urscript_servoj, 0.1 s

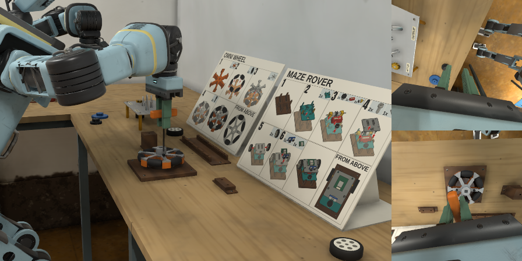R joints 3 95 43 121 101 -99 -147, 386 -434 137, 0 0 -100, -3 100 0, 15. L joints 141 29 -88 123 -70 91 2, 374 80 162, 0 0 -100, -100 3 0, 26. Torso joints 325. Base. Camera -154 -1483 430, 50 83 -26, 86 -51 2
servoj([0.0506, 1.6580, 0.7536, 2.1112, 1.7573, -1.7359, -2.5651]) # right
rq_move(220) # right
servoj([2.4567, 0.5099, -1.5278, 2.1382, -1.2267, 1.5869, 0.0408]) # left
rq_move(194) # left
set_torso([0.325])
set_base([0.000, 0.000, 0.0000])

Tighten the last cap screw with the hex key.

servoj([0.0457, 1.6537, 0.7380, 2.1179, 1.7434, -1.7197, -2.6775]) # right
rq_move(255) # right
